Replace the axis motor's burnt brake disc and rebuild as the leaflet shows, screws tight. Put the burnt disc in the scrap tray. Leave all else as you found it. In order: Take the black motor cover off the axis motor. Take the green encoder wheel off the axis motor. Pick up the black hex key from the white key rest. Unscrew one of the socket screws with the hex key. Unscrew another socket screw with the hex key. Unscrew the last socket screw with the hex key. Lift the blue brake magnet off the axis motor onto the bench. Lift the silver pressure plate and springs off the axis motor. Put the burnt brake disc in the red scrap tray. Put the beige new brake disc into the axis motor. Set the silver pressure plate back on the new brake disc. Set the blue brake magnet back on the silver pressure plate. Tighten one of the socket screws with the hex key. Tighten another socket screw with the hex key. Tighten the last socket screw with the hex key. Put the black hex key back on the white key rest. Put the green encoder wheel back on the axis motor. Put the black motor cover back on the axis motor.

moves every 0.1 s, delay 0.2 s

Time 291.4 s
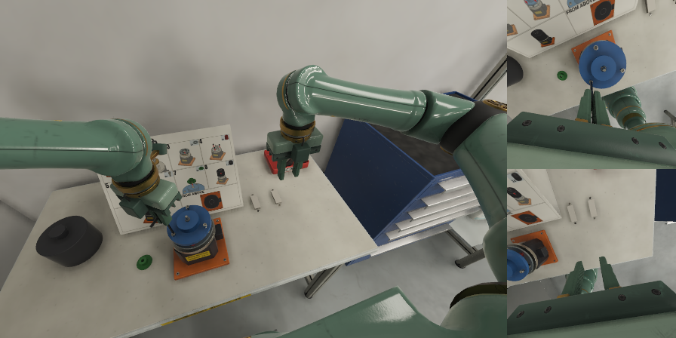C545 R522593334500600500595500531029e592547319 L449601306500600500596500473004e394519269

hold
L500501499
L499502499
L499503499
L500503499
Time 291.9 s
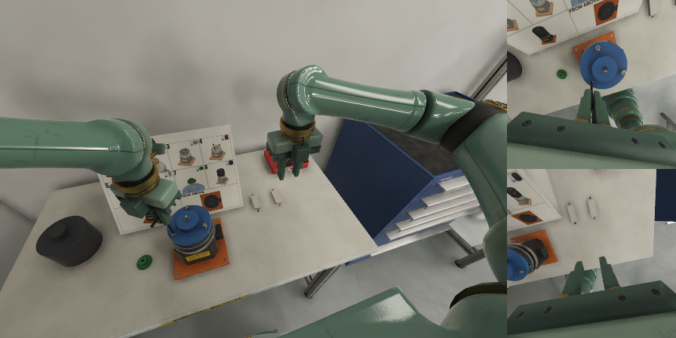C545 R522593334500600500595500531029e592547319 L449601306500600500596500473004e394519269

hold
L500502499501501500500
L500501500501511500500
L500500500500521500500
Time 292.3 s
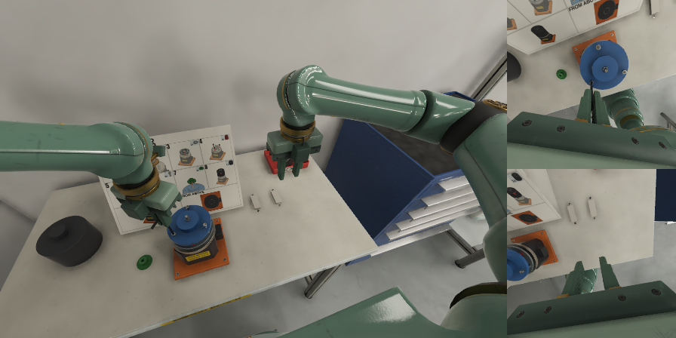C545 R522593334500600500595500531029e592547319 L449602306500600500596500473004e394520269

L500499500500527500500
L500499500500528500500
L500499500501528500500
L500499500501528500500
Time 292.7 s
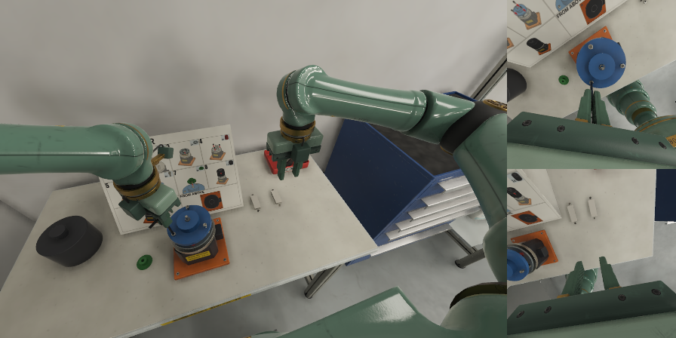C545 R522593334500600500595500531029e592547319 L449603306500600500584500446004e392523269

L500499500501528500500
L501499500500528500500
L501499500500528500500
L501499500500527500500
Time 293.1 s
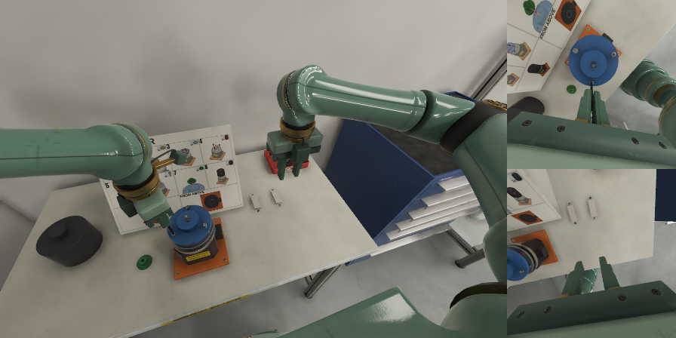C545 R522593334500600500595500531029e592547319 L449603306500600500560500420004e391526268

L500499500501521500500
L500499499501515499500
L500499500500498500500
hold
